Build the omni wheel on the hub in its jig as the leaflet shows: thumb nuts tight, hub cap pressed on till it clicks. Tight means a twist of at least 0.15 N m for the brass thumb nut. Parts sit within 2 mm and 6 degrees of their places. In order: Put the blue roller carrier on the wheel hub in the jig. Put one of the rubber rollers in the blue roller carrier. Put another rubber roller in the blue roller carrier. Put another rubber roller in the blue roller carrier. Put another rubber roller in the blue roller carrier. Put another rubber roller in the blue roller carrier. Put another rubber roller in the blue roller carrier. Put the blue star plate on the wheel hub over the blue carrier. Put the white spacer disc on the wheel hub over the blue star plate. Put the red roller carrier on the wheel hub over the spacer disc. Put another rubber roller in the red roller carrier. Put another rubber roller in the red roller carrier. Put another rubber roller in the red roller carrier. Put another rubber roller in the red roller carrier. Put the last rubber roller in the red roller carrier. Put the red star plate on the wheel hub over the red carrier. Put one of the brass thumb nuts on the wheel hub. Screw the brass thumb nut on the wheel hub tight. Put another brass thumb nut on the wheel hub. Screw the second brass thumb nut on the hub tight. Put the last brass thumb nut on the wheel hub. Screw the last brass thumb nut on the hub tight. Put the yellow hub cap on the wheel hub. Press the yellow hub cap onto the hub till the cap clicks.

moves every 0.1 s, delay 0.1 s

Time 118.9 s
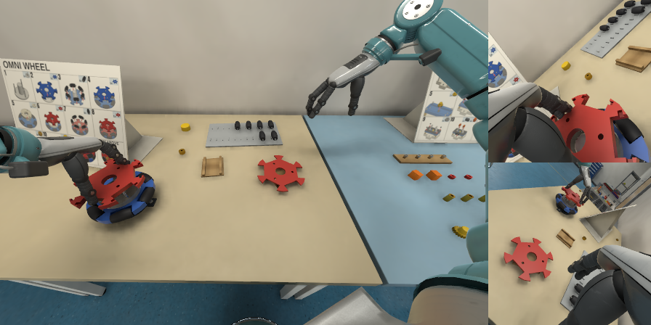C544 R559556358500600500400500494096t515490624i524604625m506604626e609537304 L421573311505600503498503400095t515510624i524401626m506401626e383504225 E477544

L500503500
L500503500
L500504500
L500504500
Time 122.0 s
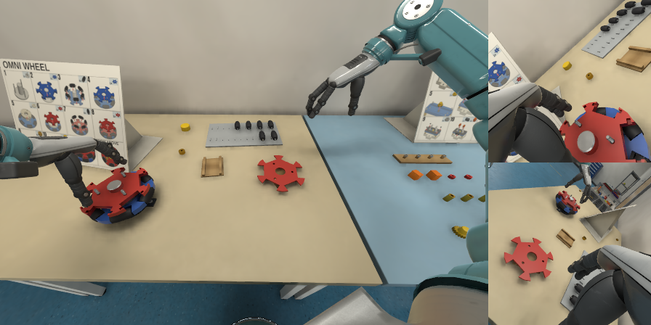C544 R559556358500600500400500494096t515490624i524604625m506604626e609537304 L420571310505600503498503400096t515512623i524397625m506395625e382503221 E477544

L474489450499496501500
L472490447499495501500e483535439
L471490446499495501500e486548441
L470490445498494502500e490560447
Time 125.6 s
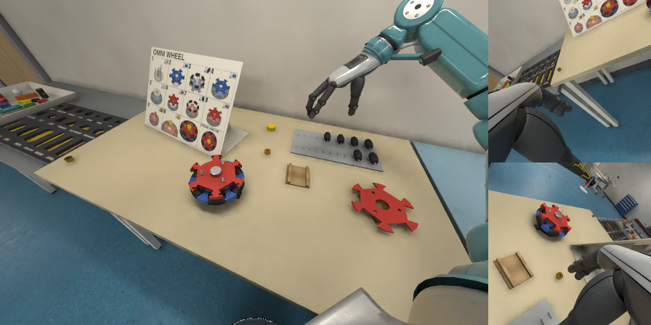C544 R559556358500600500400500494096t515490624i524604625m506604626e609537304 L379555231500600500523500403096t515513623i524399626m506394625e382566169 E477544

R515522522500508497500t500514501i500488501m500489500
R521531531500513495500t500513500i500488500m500489500
R523534534500517494500t500510500i500490500m500489500
R523534534500518493500t500510500i500490500m500488500
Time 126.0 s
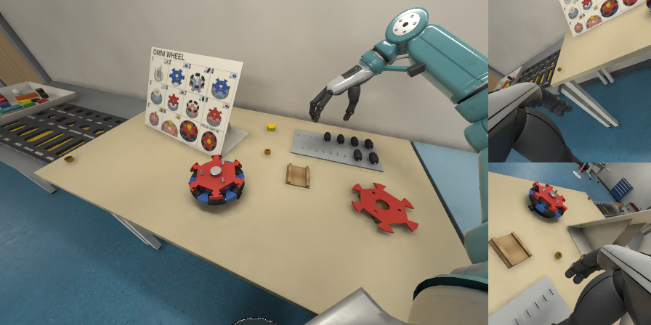C544 R565566367505600499400505507074t516503625i524592626m506594625e608538305 L379555231500600500523500403096t515513623i524399626m506394625e382566169 E477544

R522532533499517494500t500514500i500489500m500488500
R518527528499513495500t500512500i500490500m500488500
R514521521500509496500t500510500i500489500m500488500
R508511512501505498500t500498500i500499500m500498500
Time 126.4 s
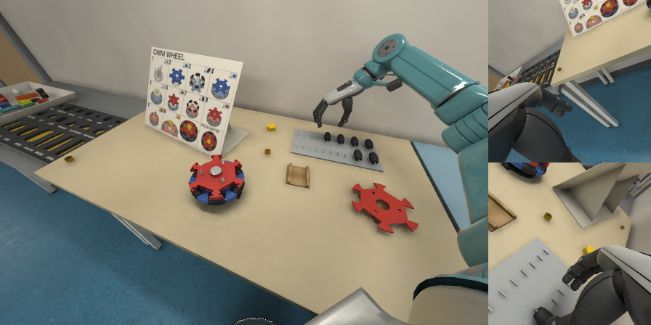C544 R573577378511599495404512527050t515516625i524580626m506581626e603540309 L379555231500600500523500403096t515513623i524399626m506394625e382566169 E477544

Rt500503499i500497499m500498499
R500500501t499500500i500496500m500497500
Rt500504500i500494500m500495500
Rt500504500i500495500m500495500
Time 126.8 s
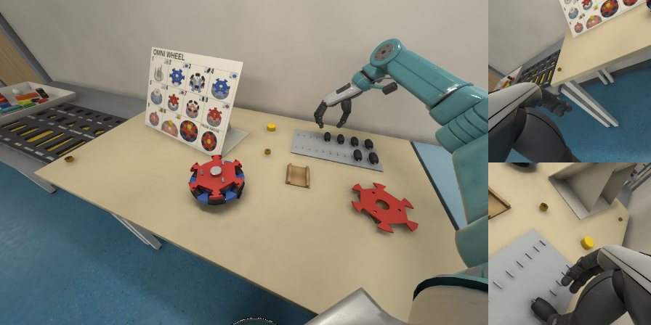C544 R575580381513599496406514531040t515519624i524574626m506574625e602541311 L379555231500600500523500403096t515513623i524399626m506394625e382566169 E477544

Rt500501500i500499500m500499500
Rt500505499i500497499m500498499
R501500500t500501500i500499500m500499500
Rt500502500i500498500
Rt500505500i499497500m500497500
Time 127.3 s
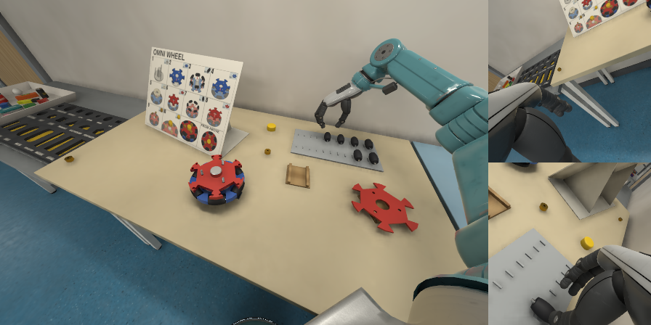C544 R575580382513599496406514531032t515523624i524569625m506571625e602541311 L379555231500600500523500403096t515513623i524399626m506394625e382566169 E477544

Rt500501500i500499500m500499500
Ri500501500
Rm500501500
R501505499
R502515499i500501500
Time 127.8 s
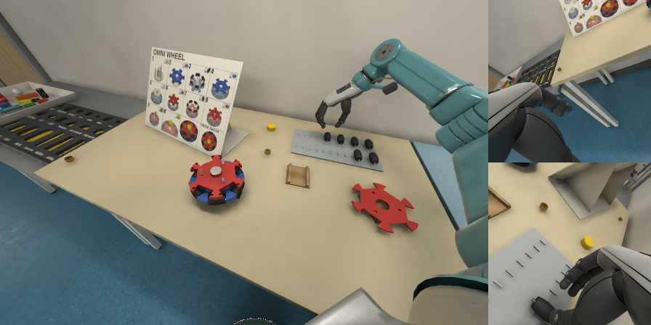C544 R575580381513599496406514531030t515524624i524569625m506569625e602541311 L379555231500600500523500403096t515513623i524399626m506394625e382566169 E477544

R503522499
R502523499
R502519499
R502515500
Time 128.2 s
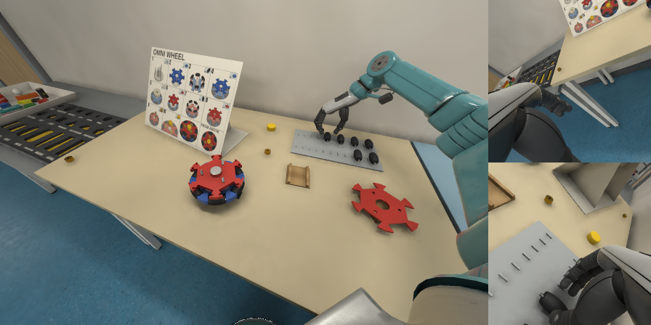C544 R576587381513599496406514531031t515524624i524570625m506570625e603544310 L379555231500600500523500403096t515513623i524399626m506394625e382566169 E477544

R502510500
hold
hold
hold
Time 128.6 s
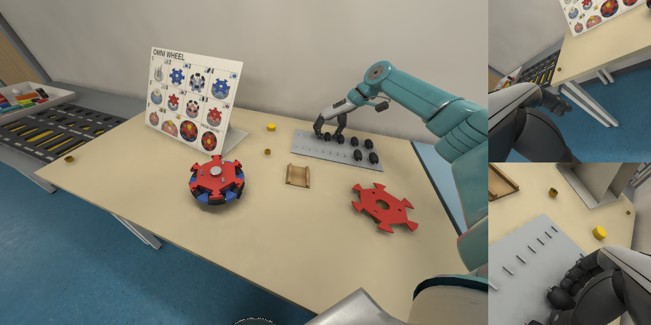C544 R577592381513599496406514531031t515524624i524570625m506570625e604545309 L379555231500600500523500403096t515513623i524399626m506394625e382566169 E477544

Rt500505500i500495500m500496500
hold
Ri500495500m500495500
Rt500504500i500495500m500495500
Rt500504500i500495500m500495500
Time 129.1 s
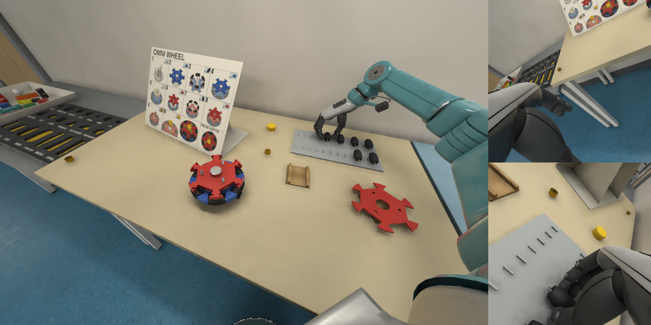C544 R577592381513599496406514531023t515528624i524566625m506566625e604545309 L379555231500600500523500403096t515513623i524399626m506394625e382566169 E477544

Rt500501500i500499500m500500499
Rt500504499i499499499m500500499
hold
R499495500t500506499i500497499m500497500
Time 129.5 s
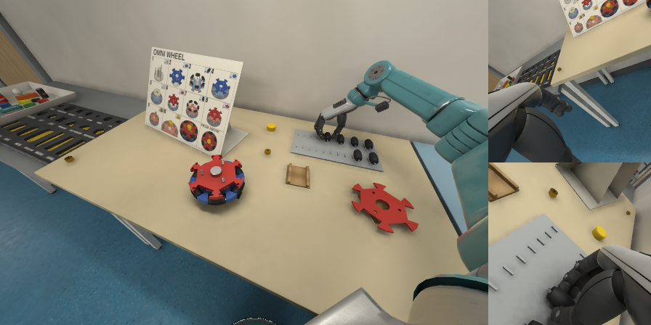C544 R577592381513599496406514531021t515528625i524564626m506564625e604545309 L379555231500600500523500403096t515513623i524399626m506394625e382566169 E477544

R497484500e499491502
R491474497500500501500
R482468491501498504500
R473472482501496507500
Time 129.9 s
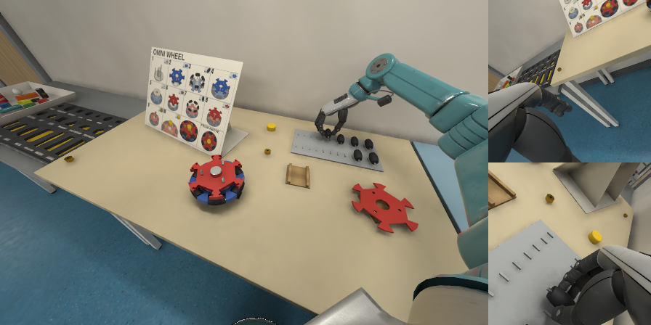C544 R576587381513599496406514531019t515529625i524564625m506564625e604543309 L379555231500600500523500403096t515513623i524399626m506394625e382566169 E477544

R465482474501495510500
R460490470501495512500
R458493468501494513500
R458494468500493514500
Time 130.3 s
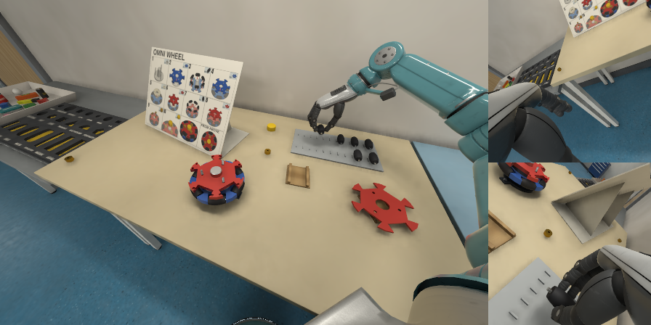C544 R561577371500600498403501525019t515529625i524563625m506564626e609542304 L379555231500600500523500403096t515513623i524399626m506394625e382566169 E477544

R459494468500493514500
R459495469500493515500
R458494469499493515500
R458495469499492515500e504500495
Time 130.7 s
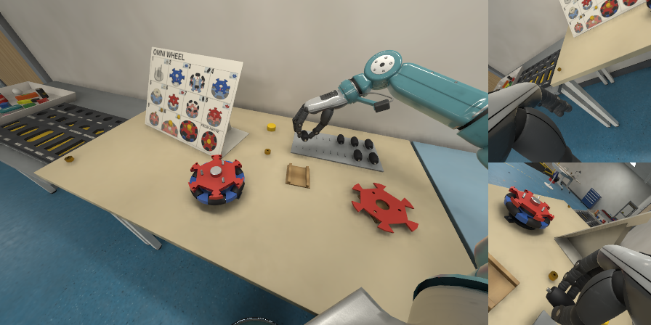C544 R544575358482598498403482515019t515529625i524563625m506564626e614544299 L379555231500600500523500403096t515513623i524399626m506394625e382566169 E477544

R458495469498492515500
R459495469498493515500t501505499m500497499
R459495469498493515500
R458495470498494514500
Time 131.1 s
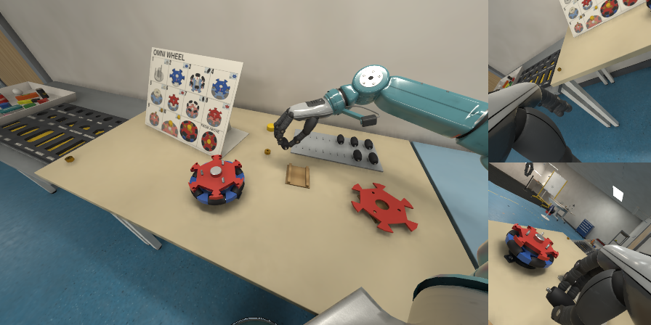C544 R528573346465593494406465507019t515529625i524563625m506564626e614545298 L379555231500600500523500403096t515513623i524399626m506394625e382566169 E477544

R458495470498494512500
R459498471498494511500
R460503473498495510500e489507512
R466510478498497507500e488508512
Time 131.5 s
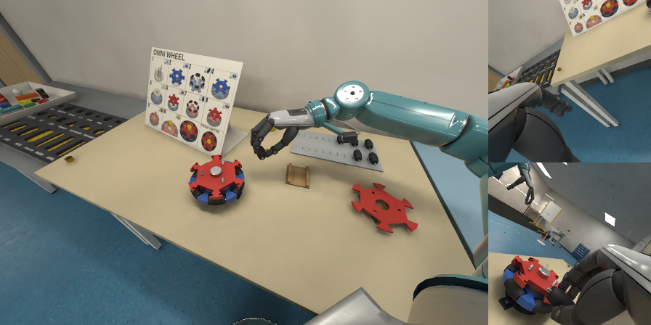C544 R508570332448584487415447499019t515529625i524563625m506563625e612548301 L379555231500600500523500403096t515513623i524399626m506394625e382566169 E477544

R475516487499498504500
R485515493
R493508498
hold
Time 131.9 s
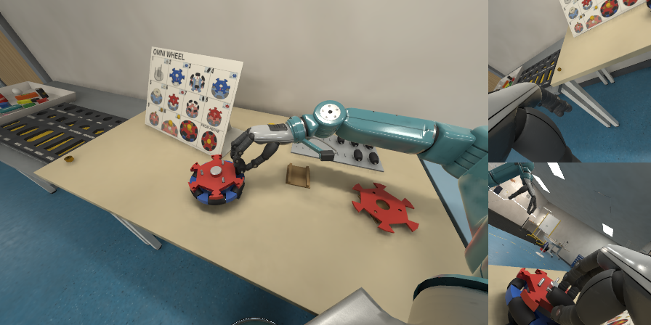C544 R497575325443580483419442497019t515529625i524563625m506563625e607551305 L379554231500600500523500403096t515513623i524399626m506394625e382566169 E477544

hold
hold
R501502500501501500500
R502504499
R502505499501501500500
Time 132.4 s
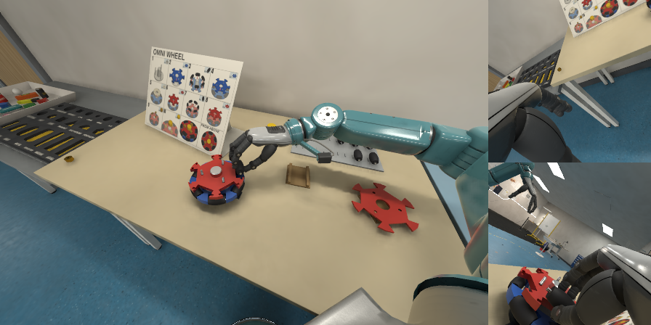C544 R496576325443580484419441498019t515529625i524563625m506563625e607551305 L379554231500600500523500403096t515513623i524399626m506394625e382566169 E477544

R501505500
R500503502
R500501502501500500500
R500501500507500500500t501506498i499497500
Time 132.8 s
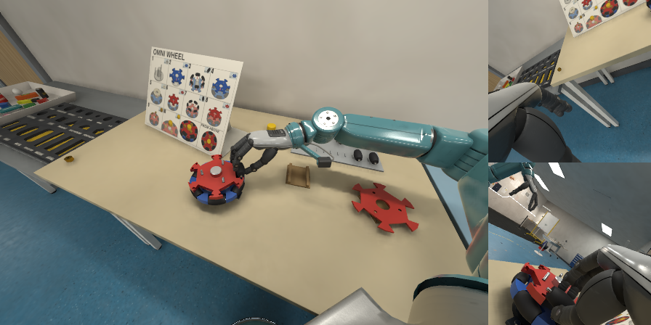C544 R497578325442580485419441498019t515529625i524563625m506563625e608552305 L379554231500600500523500403096t515513623i524399626m506394625e382566169 E477544

R500503498512500501500
R500505497509500501500
R500505498504500501500
R500504499
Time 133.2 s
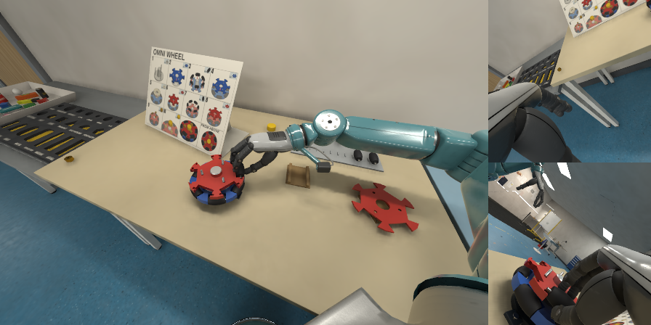C544 R497579325442581494420441491019t516530624i524563626m506563625e609552304 L379554231500600500523500403096t515513623i524399626m506394625e382566169 E477544

hold
hold
hold
R500499500t500503499i500499499m500499499
Rt500501500i500499500m500499500
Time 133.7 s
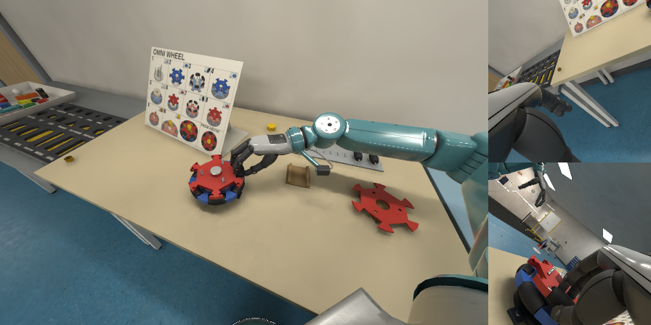C544 R497580325441581495420441491019t516530624i524563626m506563625e609552303 L379554231500600500523500403096t515513623i524399626m506394625e382566169 E477544

R501499500t500499500i500501500m500501500
R502498500t500498500i500502500m500502500
R504495500t500498500i500503500m500503500
R507491501t500497500i500503500m500503500
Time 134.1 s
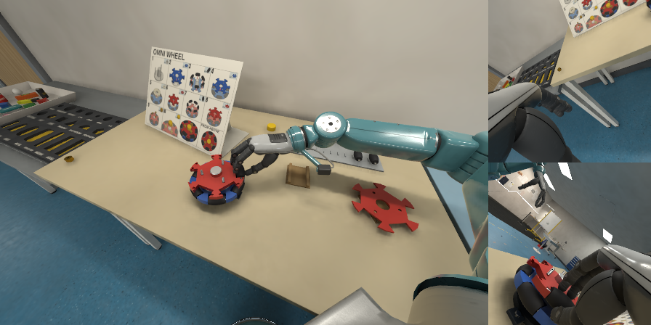C544 R497579325441581495420441491022t515528624i524565626m506565625e609552303 L379554231500600500523500403096t515513623i524399626m506394625e382566169 E477544

R510487501t500496500i500506500m500505500
R513484501500500499500t500497500i500504500
R523485505500501497500
R535489509500503494500
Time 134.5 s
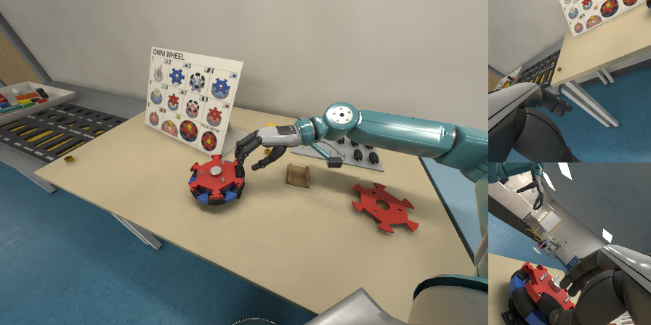C544 R501574325442581495420441491030t515524624i524570626m506569625e612550301 L379554231500600500523500403096t515513623i524399626m506394625e382566169 E477544

R547495515500505491500
R555501518500507488500
R559504520500508485500
R559505520499509484500
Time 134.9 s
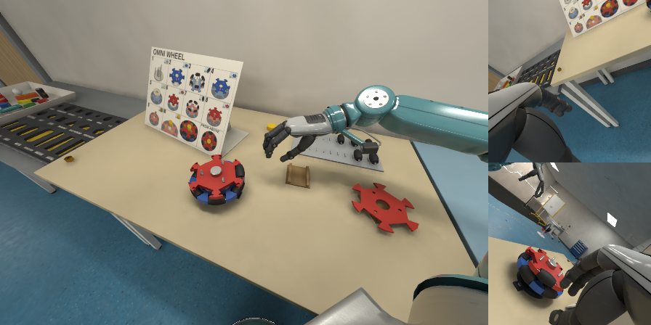C544 R523572332454589500411454497031t515524624i524570626m506570625e619544291 L379554231500600500523500403096t515513623i524399626m506394625e382566169 E477544

R559506520499509482500
R559506521498510481500
R559506521498510481500
R559506521497510482500
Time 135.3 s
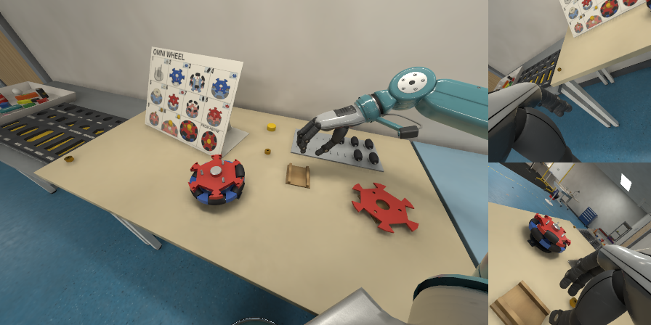C544 R548575341477597503403477511031t515524624i524570626m506570625e624540283 L379554231500600500523500403096t515513623i524399626m506394625e382566169 E477544

R560507521496510482500
R559507522496510483500
R556506521497508485500
R552506519497507487500
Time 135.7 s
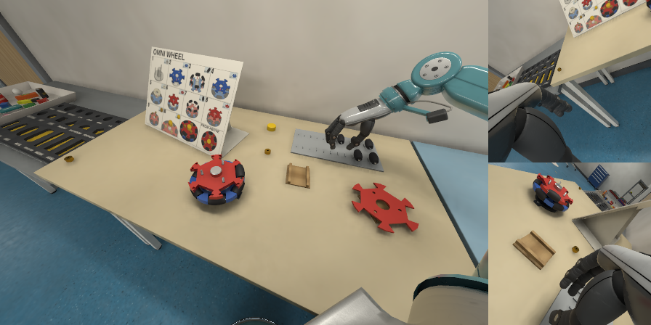C544 R573578349501600500403501525031t515524624i524570626m506570625e625539282 L379554231500600500523500403096t515513623i524399626m506394625e382566169 E477544

R544505516497505490500
R534505513498503493500
R519503508499502496500
hold
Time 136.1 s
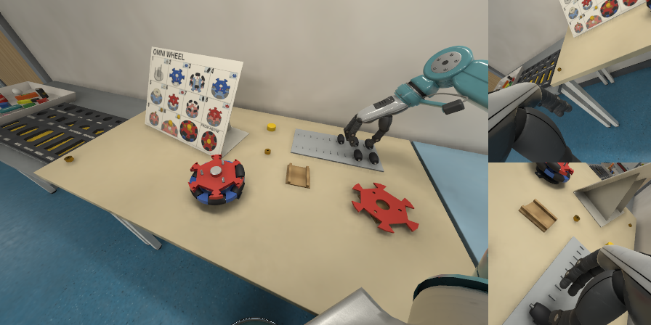C544 R591579355512599496406513531031t515524624i524570626m506570625e623540285 L379554231500600500523500403096t515513623i524399626m506394625e382566169 E477544

hold
hold
hold
R501511499
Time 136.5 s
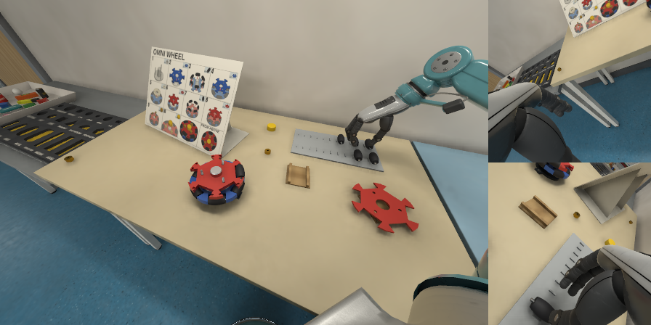C544 R591579355513599496406514531031t515524624i524570626m506570625e623540285 L379554231500600500523500403096t515513623i524399626m506394625e382566169 E477544

R503521498
R504524498
R503521499
R502517499
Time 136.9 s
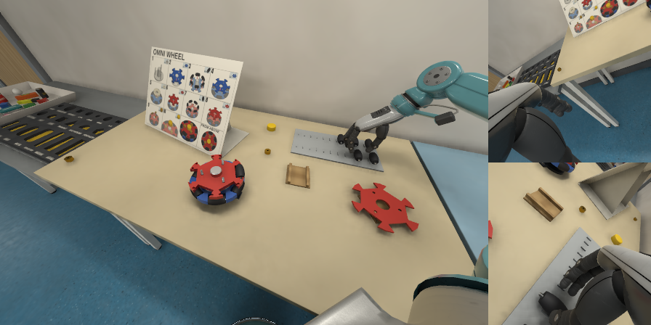C544 R592587355513599495406514531031t515524624i524570626m506570625e624540284 L379554231500600500523500403096t515513623i524399626m506394625e382566169 E477544

R502514499
hold
R501503500
hold
